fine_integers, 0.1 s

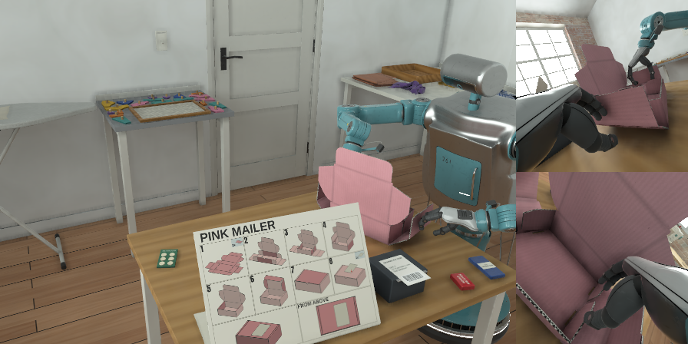R 626 -94 81, -6 -1 -100, 92 39 -6, 55, tips 15 11 124, 21 84 125, 4 79 124. L 556 214 74, 19 -61 -77, -76 41 -51, 40, tips 15 -19 124, 21 -74 125, 4 -74 125. Base. Camera 1643 997 801, -47 -78 -41, -86 51 1
62596,-9386,8113,-17026,-25855,664,5526,1460,1112,12394,2105,8381,12544,435,7895,12403,55576,21400,7382,12971,-25311,10146,3960,1499,-1925,12443,2068,-7352,12541,448,-7418,12519,0,0,0

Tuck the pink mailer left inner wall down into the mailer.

62592,-9463,7348,-16990,-25794,793,5926,1500,945,12410,2102,8394,12542,420,8378,12548,56310,20626,7521,11377,-26329,10942,3955,1515,-1934,12445,2157,-7363,12544,449,-7423,12516,-5,1,0
